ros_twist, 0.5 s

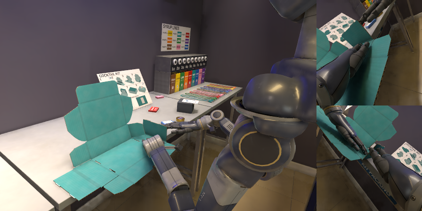R 480 -231 875, 39 23 -89, 77 45 45, 31, tips 56 104 74, 27 147 91, 4 153 102, -18 145 97, -40 122 85. L 515 -72 838, 19 -24 -95, -58 75 -31, 30, tips 56 -104 74, 27 -143 97, 4 -154 101, -18 -145 98, -40 -123 85. Base. Camera 56 608 1368, 52 -79 -31, -83 -56 4

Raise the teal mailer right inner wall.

right_twist: {linear: {x: 0.009, y: 0.012, z: 0.002}, angular: {x: -0.02, y: 0.02, z: 0.12}}
right_gripper: {position: 0.031}
right_thumb: {thumb_x: 0.000, thumb_y: 0.000, thumb_z: 0.000}
right_index: {index_x: 0.000, index_y: -0.007, index_z: 0.011}
right_middle: {middle_x: 0.000, middle_y: 0.000, middle_z: 0.000}
right_ring: {ring_x: 0.000, ring_y: 0.000, ring_z: 0.000}
right_little: {little_x: 0.000, little_y: 0.000, little_z: 0.000}
left_twist: {linear: {x: 0.000, y: 0.000, z: 0.000}, angular: {x: 0.00, y: 0.00, z: 0.00}}
left_gripper: {position: 0.015}
left_thumb: {thumb_x: 0.000, thumb_y: 0.000, thumb_z: 0.000}
left_index: {index_x: 0.000, index_y: 0.000, index_z: 0.000}
left_middle: {middle_x: 0.000, middle_y: 0.002, middle_z: 0.000}
left_ring: {ring_x: 0.001, ring_y: -0.001, ring_z: -0.002}
left_little: {little_x: 0.000, little_y: 0.000, little_z: 0.000}
cmd_vel: {linear: {x: 0.000, y: 0.000}, angular: {z: 0.000}}
